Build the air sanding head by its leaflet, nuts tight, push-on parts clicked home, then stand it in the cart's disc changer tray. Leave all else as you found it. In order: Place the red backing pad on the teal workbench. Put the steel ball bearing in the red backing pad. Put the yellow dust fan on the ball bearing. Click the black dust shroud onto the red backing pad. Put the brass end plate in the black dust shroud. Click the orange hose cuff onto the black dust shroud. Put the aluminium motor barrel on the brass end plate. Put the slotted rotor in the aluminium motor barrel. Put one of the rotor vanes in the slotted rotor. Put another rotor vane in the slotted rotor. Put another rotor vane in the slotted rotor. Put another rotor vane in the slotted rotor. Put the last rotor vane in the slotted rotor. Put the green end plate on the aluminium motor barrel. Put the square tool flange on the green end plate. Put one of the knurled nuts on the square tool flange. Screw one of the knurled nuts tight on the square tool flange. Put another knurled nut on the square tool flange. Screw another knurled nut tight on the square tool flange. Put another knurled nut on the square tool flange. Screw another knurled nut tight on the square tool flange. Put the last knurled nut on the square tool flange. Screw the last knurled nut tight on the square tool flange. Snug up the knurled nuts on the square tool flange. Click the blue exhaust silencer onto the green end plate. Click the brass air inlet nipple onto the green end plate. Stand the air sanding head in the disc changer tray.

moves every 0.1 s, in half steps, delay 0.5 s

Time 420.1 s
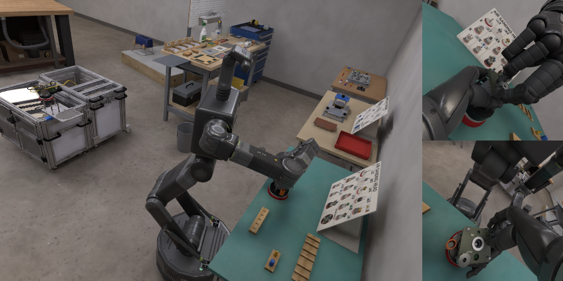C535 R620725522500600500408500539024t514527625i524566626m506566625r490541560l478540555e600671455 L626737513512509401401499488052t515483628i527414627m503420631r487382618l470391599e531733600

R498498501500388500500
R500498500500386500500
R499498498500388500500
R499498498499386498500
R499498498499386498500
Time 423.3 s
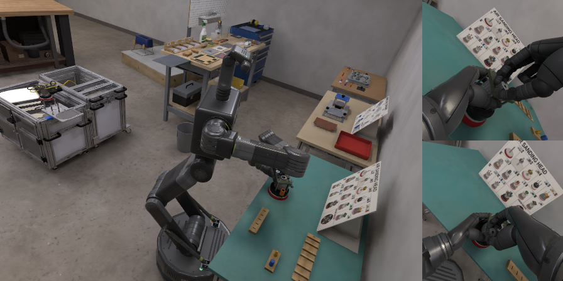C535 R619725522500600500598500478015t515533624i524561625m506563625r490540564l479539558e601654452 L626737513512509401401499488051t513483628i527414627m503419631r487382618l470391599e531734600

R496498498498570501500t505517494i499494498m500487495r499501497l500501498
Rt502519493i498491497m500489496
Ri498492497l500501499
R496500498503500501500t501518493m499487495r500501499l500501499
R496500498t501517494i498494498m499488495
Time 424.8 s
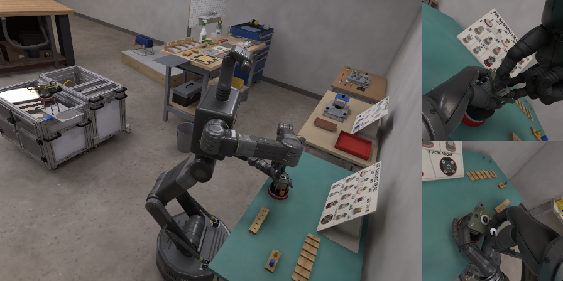C535 R621725522501600500476500403011t513535623i524556624m506566626r490543556l477542551e604661476 L626737513512509401401500487051t513484628i528416627m503420631r487382618l470391599e530733599

R492500496503584501500t501510497 Lm500511498
R493500497503604501500t501510497i499498499
R494500502503598501500t502510497m500492497e496516456
R495500503503564501500t504510497i500502500
Rt502508498i500499500m500495499
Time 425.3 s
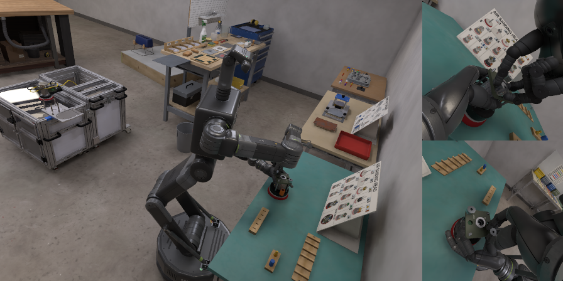C535 R621725522500600499446500416010t514536623i524556625m506565626r490543556l478542551e604663477 L626737513512509401401500488051t513484628i528416627m503420631r487382618l470391599e531733600

R496500505t501509498 Li498517500
Rt500510497i499498499
R498500504502506499500t500508498i499499500m500496499
R498502504502534499500t499506498i499500500m500497499e497500478
R497502502502564499500t499504499i500501500m500497499r500500501l501500501e494492453
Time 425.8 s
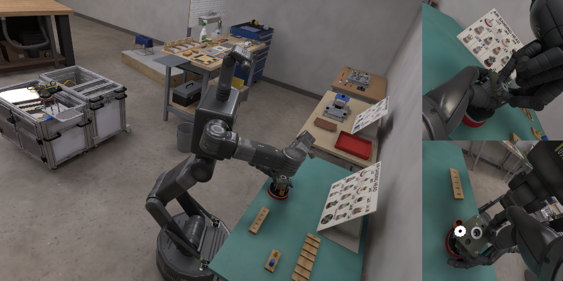C535 R620725521500600499403500475008t514536623i523555624m506563625r490543556l478542551e603667468 L626737513512509401401500488047t513482628i528416627m502423631r487382618l470391599e531734600

R497502502502580499500t500503499m500497499r500500502
R498502504503580498500i500501500r500499503l501499502
R499500503503552498500t502506499l501499502
R498500501502520499500t503509497i498495498
Rr500500499l500500499
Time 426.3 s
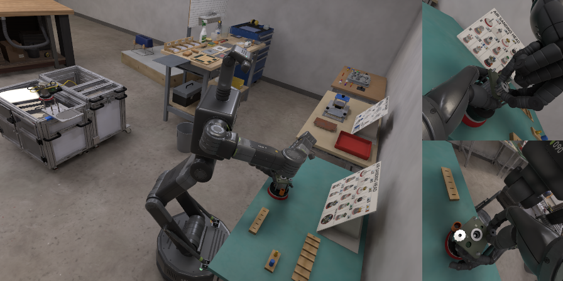C535 R620725521500600499401500487011t514534624i523555624m507564626r490543556l478542551e603667466 L626737513512509401401499488050t512483628i528416627m502421631r487382618l470391599e531733600

Rt504510497i498494498r500501498
Rt503509498i499495499
Rt501503500i500498500m500499500r500500501l500500501
Rt500499500i500501500m500501500
Rt500499500i500502500m500502500
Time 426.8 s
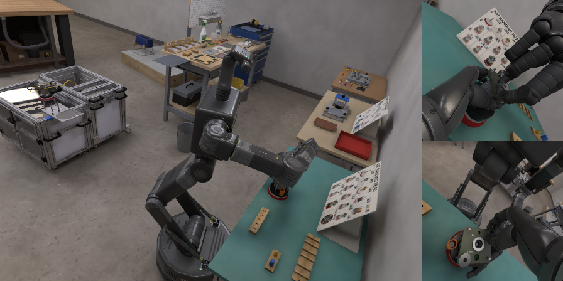C535 R619725521500600500407500538015t512531624i524559625m507563626r490542559l479541553e600668454 L626737513512509401401499488051t513484628i528415627m502420631r487382618l470391599e531733600

Rt500498500i500502500m500503500
Rt500498500i500502500m500503500
R500498500t500496500i500504500m500503500
Rt500497500
Rt501499500i500503500r500500502l500500502
Rt502500500i500502500r500498504l501498503
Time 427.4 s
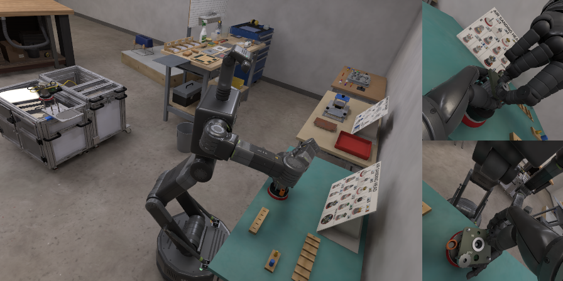C535 R619725521500600500407500538018t512530624i524561625m507564626r490542559l478541553e600668454 L626737513512509401401499488051t513484628i528415627m502420631r487382618l470391599e531733600

R499498498500494500500t503500500i500502500r500499504
R500500500500462500500m500499500r500498503l501499504
R501500502500426500500r500500502
R501498504500408500500r500500502
R498498501500404500500r500500502
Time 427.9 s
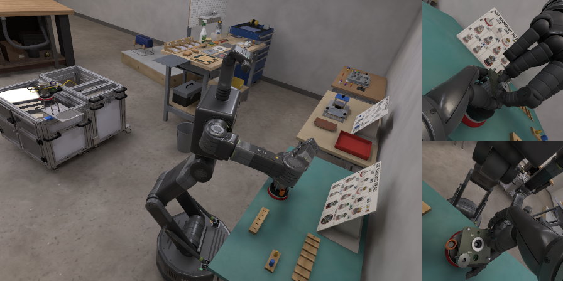C535 R619725521500600500407500538026t512526624i524565625m507568626r490542559l478541554e600668454 L626737513512509401401499488051t513484628i528415627m502420631r487382618l470391599e531733600

R497498499499406498500
R497498499499406498500
R498496501500404500500
R497498499498406501500
R499500498500406500500e501490512
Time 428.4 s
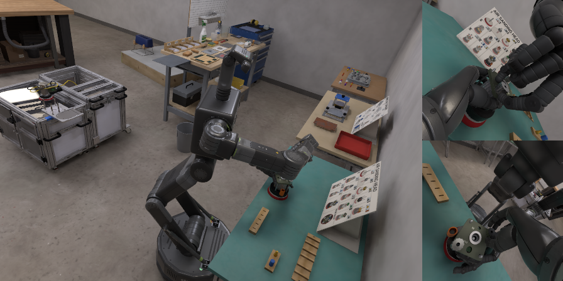C535 R620725522500600501400500494026t514526624i524567625m507567626r490540564l479539559e603666465 L626737513512509401401499488051t513484628i528415627m502420631r487382618l470391599e531733600

R499498498500412500500
R499498498500444500500
R499498498499480498500
hold
hold
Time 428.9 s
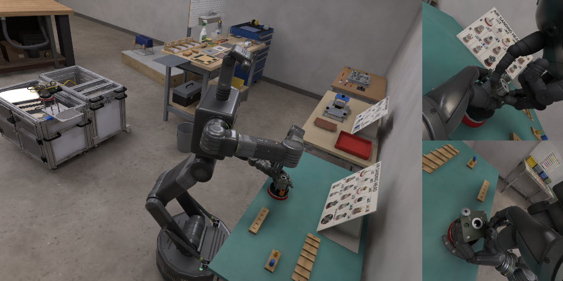C535 R620725522500600501441501420026t514526624i524567625m507567626r490540566l479539559e604661476 L626737513512509401401499488051t513484628i528415627m502420631r487382618l470391599e531733600

Rt501503500i500497500m500496500
Rt501505500i500495500m500494500
Ri500495500m500494499
Rt500504500i500496500
Rt499500500i499499500
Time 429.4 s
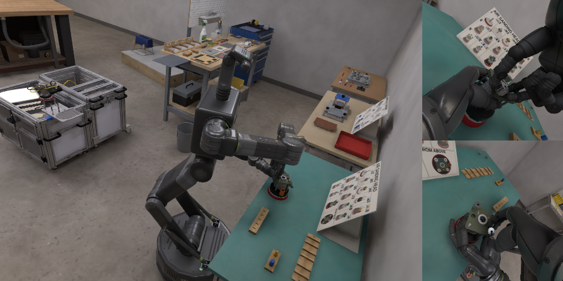C535 R620725522500600500479500402026t514526624i524567625m507567626r490540566l479539559e604659476 L626737513512509401401499488051t513484628i528415627m502420631r487382618l470391599e531733600

Rt501510497i499494498m499493497r500500499l500500499
Rt502520493i498490496m499489495r500500497l500500497
Rt503524491i498488495m499487494
R499498498500506500500t502522492i498489496r500500497l501501497
R500498500500538500500t503522492i498488496m499487495r500500497l501501498
R501498502500572500500l501501498
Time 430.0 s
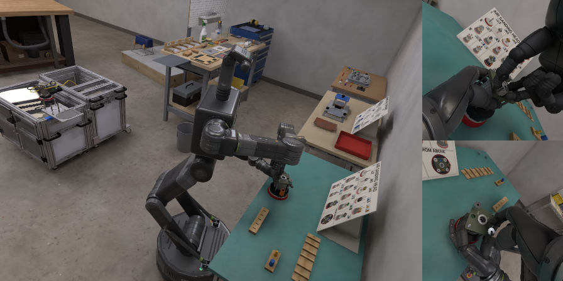C535 R620725522500600500479500402017t515531624i524563626m507562626r490540566l479539559e604659476 L626737513512509401401499488051t513484628i528415627m502420631r487382618l470391599e531733600

R500498500501588502500t504521492i498489497m499488495r500500497l500500498
R499498498501592502500t506519494l500500498
R499498498500592500500t507514495i497491497m500491496r500501497l500500498
R501498497500586500500t508511496i497491497m501493497l500501498
R501498497502554499500t509508498i497493498m501494498r499501498
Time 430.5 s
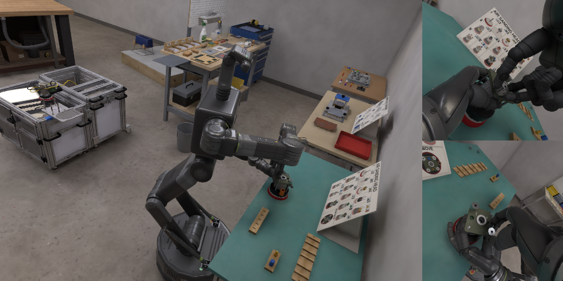C535 R620725522500600500461500408013t513533624i525561625m506561625r491540561l479540555e604660476 L626737513512509401401499488051t513484628i528415627m502420631r487382618l470391599e531733600

R502498496500522500500t509507498i498493498m500496499r499501499
Rt510507499m500497499l500501499
Rt509506499i499494498r500502499
R502500496501504497500t508506499m500498499
R502500496501534497500t507505499r500501500
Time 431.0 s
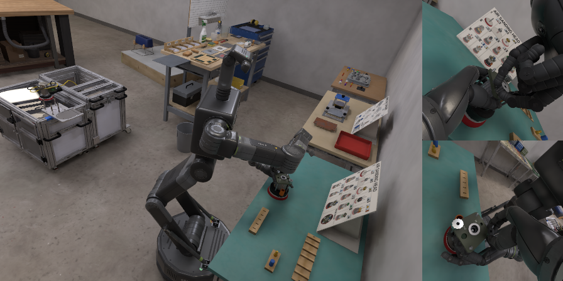C535 R619725522499600500407500463011t510534623i524562626m506558625r491541557l479541552e603666472 L626737513512509401401499488051t512484628i528415627m502421631r487382618l470391599e531733600

R501500494500566500500l500500501e495500455
R499500496500582500500r500500501e495496443
R501498497500580500500t505508498i498493498
R499498496502550499500t506510497i498492498m500496499
Rt504511497m500495498r500500499l500500499
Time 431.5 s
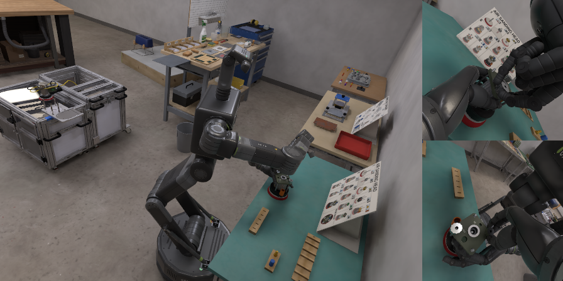C535 R620725522500600500404500471013t512533624i525562626m506559625r490543556l478542551e603667470 L626737513512509401401499488051t512484628i528415627m502420631r487382618l470391599e531733600

Rt504512497
R500498500500500500500t504511497
Rt503508498i499495498m500496498
Rt501503499i499498499m500499499
Rt500499500i500501500m500501500
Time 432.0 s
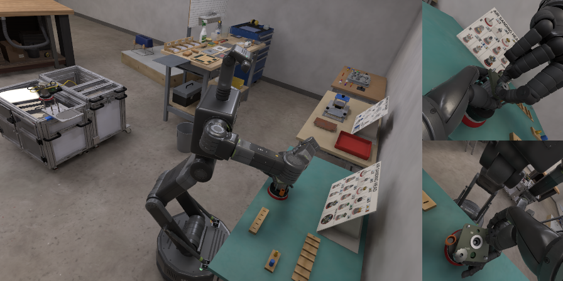C535 R620725522500600500404500528014t516531624i524561625m506560626r490543557l478542552e601667458 L626737513512509401401499488051t512484628i528415627m502420631r487382618l470391599e531733600

Rt500499500i500501500m500501500
Rt500498500i500502500m500502500
Rt500498500i500502500m500502500
Rt500495500i500505500m500506500r500499502l500500501
Rt500497500m500505500r500499504l500499503
Ri499502500m500503500
Rr500499506l501498505
R499500498500492500500l501499503
R499500498500456500500r500499505
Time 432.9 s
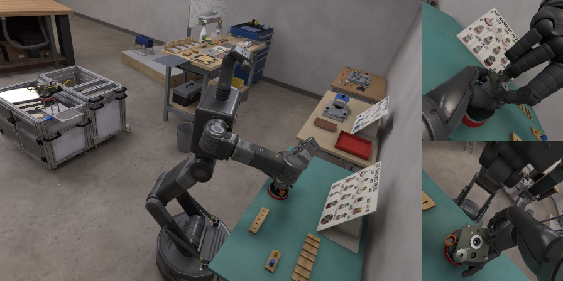C535 R620725522500600500404500528020t515529624i524564626m506563626r490543556l478542551e601668457 L626737513512509401401499488051t512484628i528415627m502420631r487382618l470391599e531733600

R498498501500416500500r500500502l500500502
R499498503500394500500r500500502
R499498503499388498500
R497498499499390498500l500500501
R499498498500390500500
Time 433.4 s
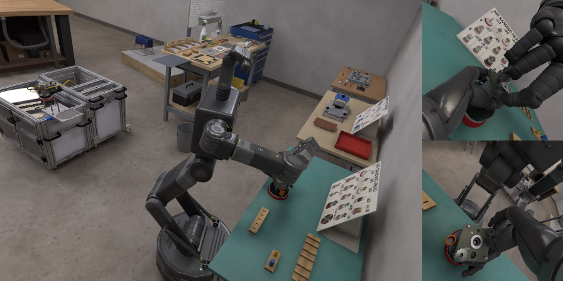C535 R620725522500600500404500526027t515526624i524567626m506568626r490541563l478540556e601667458 L626737513512509401401499488051t512484628i528415627m502420631r487382618l470391599e531733600

R499498498498390501500l501500501e502480523
R499498498497390499500e501486509
R498500497499390498500e500496490
R499498498500390500500l500499501e500500478
R499498498500392500500e498510462
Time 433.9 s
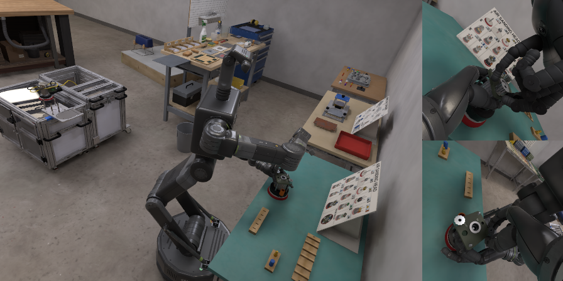C535 R620725522500600501419501442027t515526624i524567626m506568626r490540566l478540558e604663474 L626737513512509401401499488051t512484628i528415627m502420631r487382618l470391599e531733600

R499500498500392500500e496518449
R499500498500392500500e496500437
R499498498500392500500
R499498498500392500500
R499498498500400500500e485466425
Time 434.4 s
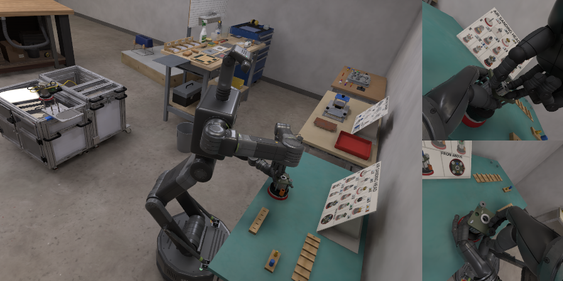C535 R620725522500600500507500400027t515526624i523567626m506568626r490540566l479539559e604660474 L626737513512509401401499488051t512484628i528415627m502421631r487382618l470391599e531733600

R499498498500436500500 Lt501465495m500512498
Lt501469495
hold
hold
hold
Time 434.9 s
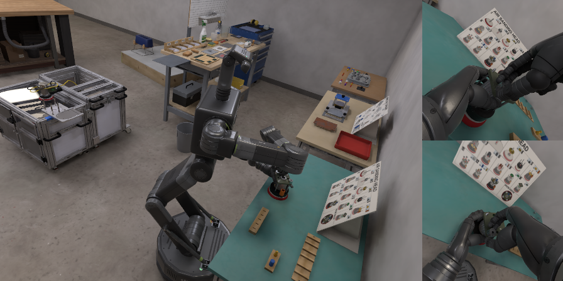C535 R619725522499600500588500452026t515526624i523567626m506567625r491540566l478539560e602657459 L626737513512509401401499488052t512485628i528415627m502420631r487382618l470391599e531733599

Rt500503500i500497500m500497500
Rt500505500i500494500m500494500
Rt500505500
Rt500504500i500496500m500496500
Rt500503499i500498499m500497499
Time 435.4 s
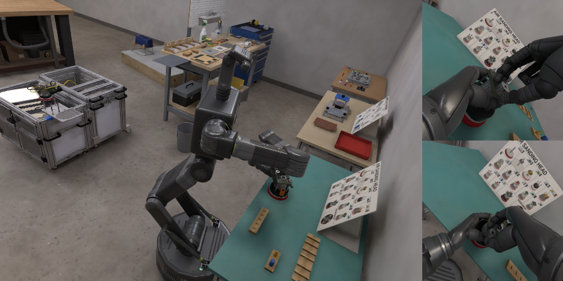C535 R619725522500600499598500479027t515526624i523567626m506567626r490540566l479539560e601654452 L626737513512509401401499488049t512482628i528415627m502421631r487382618l470391599e531733599

Rt501511497i499495498m500493497r500500497l500500498
R499498498502506499500t501514495i499494497m499492496l501500497
R499500498502542499500t501515495i499494498m499492496r500500497
R499500498502580499500t501515495i499494498m499491496r500500497l501501497
R499498498500600500500t501515495i499494498m500490496
R499498498498604501500t503516495r500500497l500500498
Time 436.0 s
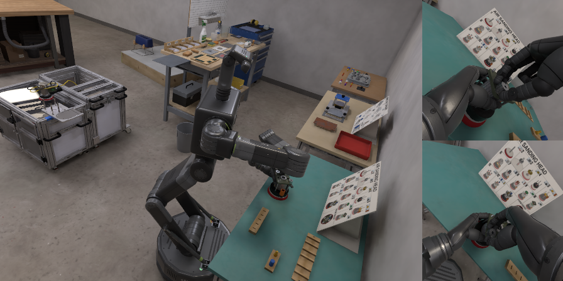C535 R619725522500600499598500478017t515530625i524561625m506563626r490540566l479539560e601654452 L626737513512508401401499488051t512484628i528415627m502420631r487382618l470391599e531733600

R499498496498604501500t505518494i499494498m500487494r499500497l500500498e505522560
R498498497498596501500t508520493i498494498m499485493l500500498e505492553
R496498498500562500500t506520492i498494498m498483492r500501497l500501498
R496498498500526500500m498482492r500501498l500501498
Rt501516494
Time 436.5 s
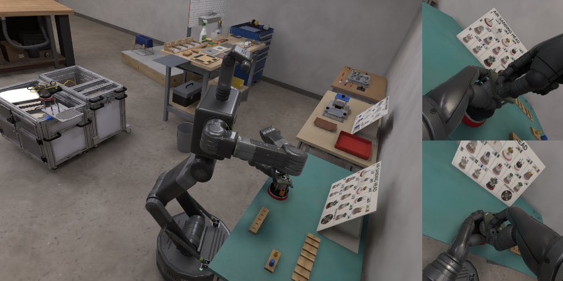C535 R619725522500600501576500435013t512533623i523558624m506564626r491540561l479540556e603660462 L626737513512509401401499488051t512484628i528415627m502420631r487382618l470391599e531733600

Rt500515495i500497499r500501499l500501499
R492500498501504502500t497511496l500501499e501492504
R492500498501540502500t495509497i500499500m499487495r500501499e501488516
R492500498501580502500t494507498i500501501m499488496r499501499e502492523
R492500498501600502500t494506498i500502501m498488495r499501499e500502517
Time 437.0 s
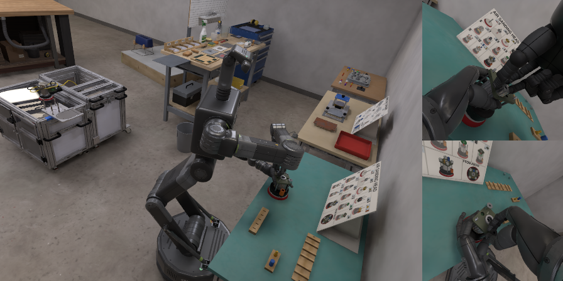C535 R620725522501600500520500402009t517537623i523555623m507565626r490541557l479540552e604662472 L626737513512509401401500488051t512484628i528416627m502420631r487382618l470391599e530733599

R493500500501598502500t495505498i501504501m498489495
R493500500502562503500t496504499i501505502m499490496
Rt497504499r500501500
R494500502503504501500t497507498i499498500m500490496
Rm499492497
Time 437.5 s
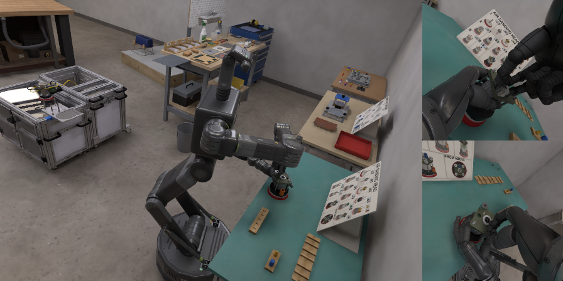C535 R620725522501600499491499400007t519537623i523553623m507564626r490542556l478541551e604661475 L626737513513509401401500487051t511485627i528417627m502420631r487382618l470391599e530733600

Rt497507498i499498499m499493497
R497502502503506501500t497506498i500499499
R497502502502540499500
R498500501502580499500t497508497i500498499m500493497
R498500501503600501500t498512496i499495498m500492497
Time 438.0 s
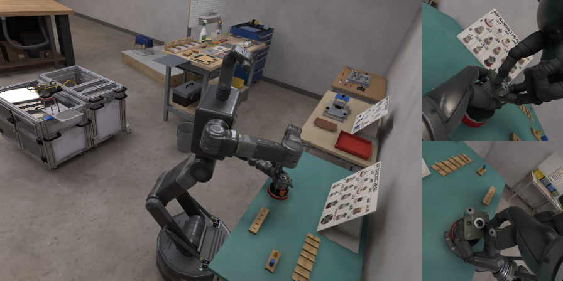C535 R620725521500600499446499416014t516532624i524559626m507563626r490543556l478541551e604663476 L626737513512508401401499487051t512485628i528416627m502420631r487382618l470391599e531733600

R499500498503598501500
R499498498500560500500t502511497
R499498498500522500500t504512497i498494499m499494498
hold
Rt505513496i498494498
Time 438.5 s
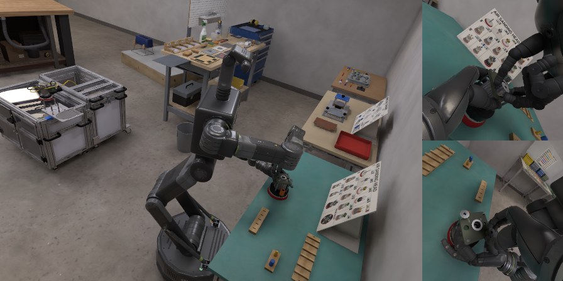C535 R619725521500600499424500435015t515531624i525560625m506561625r490543556l478541551e603665474 L626737513512508401401499488051t512485628i528416627m502420631r487382618l470391599e531733600

R499500498500506500500t505514496i498493498m500493497
R499500498500534500500e498492477
R501500497502566499500t506514496m500494497e499482452
R501500497502584499500t506513497m500495498
R501498497500580500500t508512497
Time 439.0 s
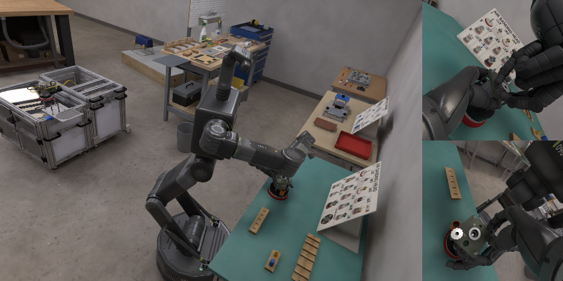C535 R619725521500600499403499476014t512532624i524560626m506560625r490543556l478541551e603668468 L626737513512509401401499488051t512485628i528416627m502420631r487382618l470391599e531733600

R501498494500550500500t509510498m500497499
R499500496500520500500t511509498i499494498
R499500496500504500500t511507499m500499500
Rt510506499i499495498
Rt507504499i499496498m500501500
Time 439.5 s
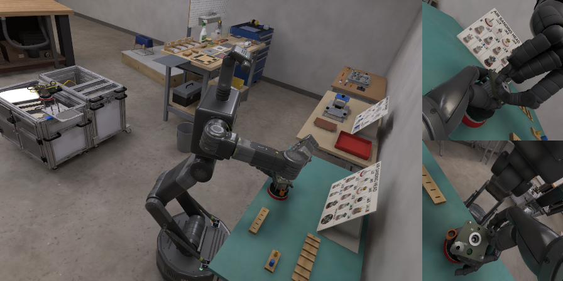C535 R619725522500600500401500516012t510533623i524561626m506559624r490543556l478541551e602666460 L626737513512509401401499488051t512485628i528416627m502420631r487382618l470391599e531734599

Rt502502500i499498500m500501500
Rt499500500i500500501
Rt500499500i500501500m500501500
Rt501499500i500502500m500502500
Rt501498500i500503500m500502500
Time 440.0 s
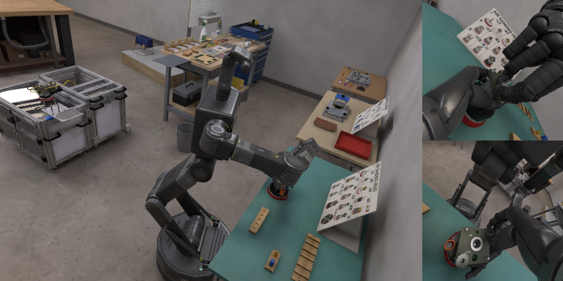C535 R619725522499600500408499538012t511533624i524561626m506558624r490543556l478541551e601667455 L626737513512509401401499488051t512485628i528416627m502420631r487382618l470391599e531734599

Rt502495500i500506500m500506500r500499501l500499501
Rt503495500i500504499m500507500r500500503l501498503
Rt504497500m500506501r500499504l501498505
Rt503500500m500502501r500497505
R500498500500492500500i499500500r500498505
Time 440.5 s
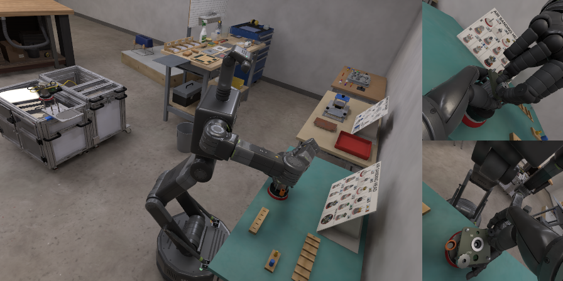C535 R619725522499600500408500538017t509530624i524564626m506560624r490543556l478541551e601667454 L626737513512509401401499488051t512485628i528416627m502420631r487382618l470391599e531734599

R500498500500454500500t501501500r500499505l500500502
R500498500500412500500
R499498503500392500500l500500502
R499498503500386500500r500500501
R497498499500386500500l501500502
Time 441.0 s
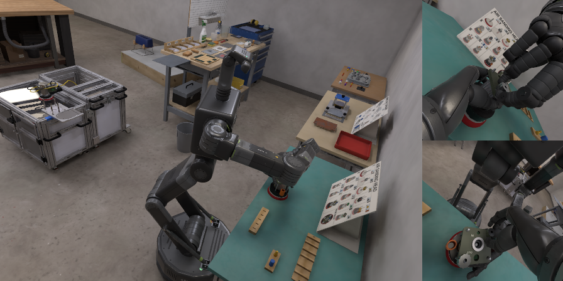C535 R619725521500600500407500537027t514526624i524568625m506568625r490541561l479539556e601667454 L626737513512509401401499488051t512485628i528416627m502420631r487382618l470391599e531734599

R499498498499386498500
R499498498499386498500
R499498498499388498500e501486512
R498498497498386501500e501498497
R498500497498388501500e500500478
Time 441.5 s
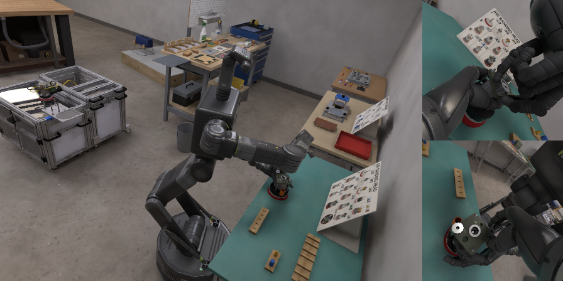C535 R620725522500600500410500456026t514527624i523568626m506567625r490540566l478539558e603664470 L626737513512508401401499488051t512485628i528416627m502420631r487382618l470391599e531734599

R498500497500388500500e499506467
R496498498500388500500e495524447
R499500498500388500500i501500500e494514439 Lt501469496
R499500498502386499500 Lm501510498
R501498497502386499500 Li498519500
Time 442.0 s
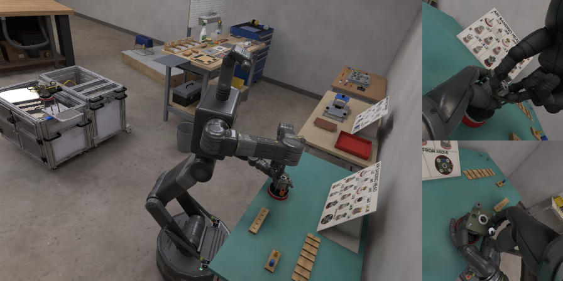C535 R620725522500600500493500400026t514527624i523568626m506567625r490540566l479539560e604660476 L626737513512508401401499488051t512485628i528416627m502420631r487382618l470391599e531733599

R499498498500394500500
R499498498500434500500 Li498518500m500511498
hold
hold
Lt501465496
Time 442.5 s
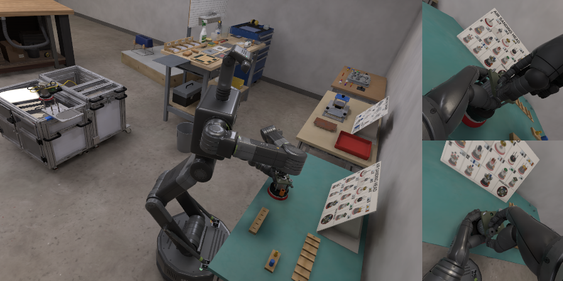C535 R619725522500600500582500443026t514527624i524567625m506567625r490540566l479539560e603660462 L626737513512509401401499487049t512483628i528415627m502422631r487382618l470391599e531733599

hold
Lt501468496
Rt501504500i500495500m500495500 Lt501470496
Lt501465496i498518500
Ri500495500m500495500
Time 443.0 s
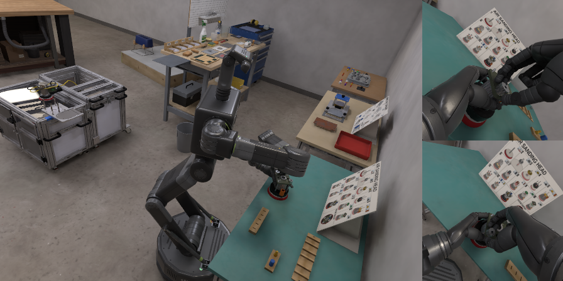C535 R619725522500600500598500479025t514527624i524567625m506567625r490540566l478539560e601653451 L626737513512508401401499488054t511486627i528415628m502419631r487382618l470391599e531733600

Rt500503501i500496500m501500500
hold
Rt500499500i500499500m500499500
Rt501512496i499493498m499492497r500500499l500500499
Rt503523491i498488495m499487494r500500497l500500497
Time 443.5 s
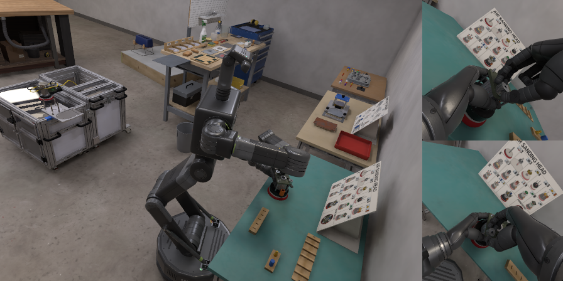C535 R619725522500600500598500479018t515530624i524563625m506563625r490540566l479539560e601653451 L626737513512509401401499488053t510485627i528414627m501420631r487382618l470391599e531733600

R500498500500522500500i498487495l501500497e505516514
R503498501500564500500t502520493i498488496m499489496r500500497
R503496501499594503500r500500497l501501497e516518576
R503496501500604500500t505519493i497491497e511534572
R503496501499604498500t508516494i497493497m500490496r500500497l500500498
R499498498498604501500t508513496i498496498m500491496r500501497l500500498e504520558
R496498498498582501500t508511497i499497499m500491497l500500498e504490544
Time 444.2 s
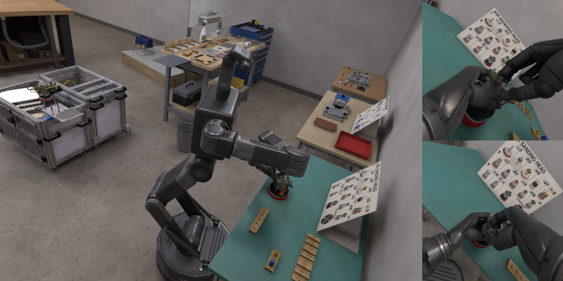C535 R619725522500600500596500473013t515533624i524560625m506561625r490540563l479539557e601655453 L626737513512509401401499487053t510485627i528414627m501420631r487382618l470391599e531733599

R496498498500540500500i499495499m500490496r500501498l500501498
R496498498t505512496m500489495r500501498
Rt505512497m500488495l500501499
hold
R497500499500522500500r499501499l500501499e501494512
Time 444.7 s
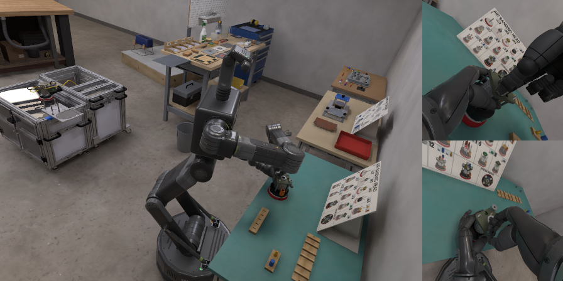C535 R620725522500600500538500407013t512533623i524559625m506563626r490540559l479540554e604663470 L626737513512509401401499488053t510485627i528414627m501420631r487382618l470391599e530734599

R498500497501564502500t504511497m499490496e501490519
R496500498501592502500t501509497i499498499m499491496r500502499e500496522
R497500499501602502500t500508498e499506513
R497498499500580500500t501508498m500492497
R497498499502542499500m500491496
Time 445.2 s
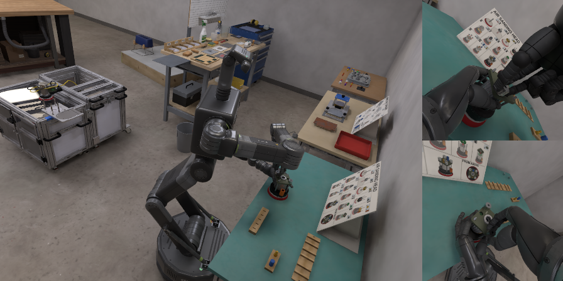C535 R620725522500600500520500402013t515533624i524558625m506563626r490542557l478541552e604662472 L626737513512509401401499488053t510485627i528414627m501420631r487382618l470391599e531733599

Rt501509498
R498500501
hold
R498500501503522501500
R501500502503562501500m500493497
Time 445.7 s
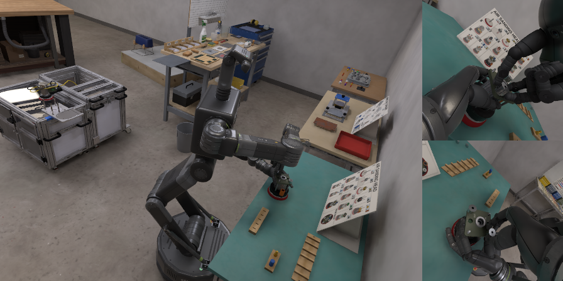C535 R620725521500600499451499413014t516532624i524559625m506563626r490543556l478542551e604662476 L626737513512509401401499488053t510485627i528414627m501420631r487382618l470391599e531733599

R501500502503594501500t502508497
R500500500502604499500m500493498
R502500499500584500500
R500500500500540500500t504510497i498494498m499492497r499500500
R501500502t503514496i498492498m499490496
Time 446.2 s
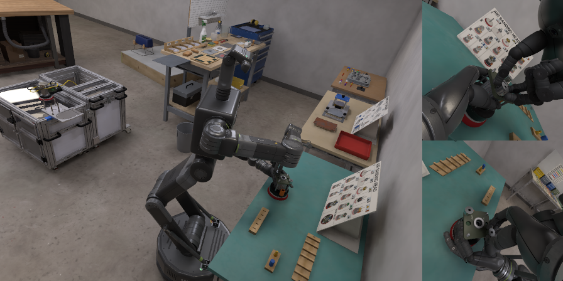C535 R620725521500600499442500419014t516532624i525559625m506562625r490544556l478542551e604662476 L626737513512509401401499488053t510485627i528414627m501420631r487382618l470391599e531733599

R501500502502500499500t504515496m499490496
hold
R502500499502518499500t503513496i497491497
R502500499502552499500t503512496i497492497m500492497
R502500499502576499500t503510497i498493497m500493497
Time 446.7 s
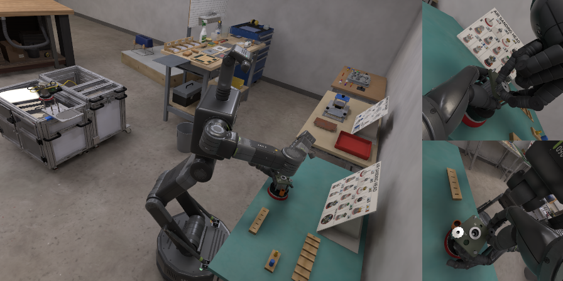C535 R620725521500600499403499476014t515532624i525560625m506562626r490543556l478542551e603667469 L626737513512509401401499488053t510485627i528414627m501420631r487382618l470391599e531733600

R502500499500586500500t504509498i498493498
R502498499500568500500t506509498
R502500499502534499500
R503500501502510499500
hold
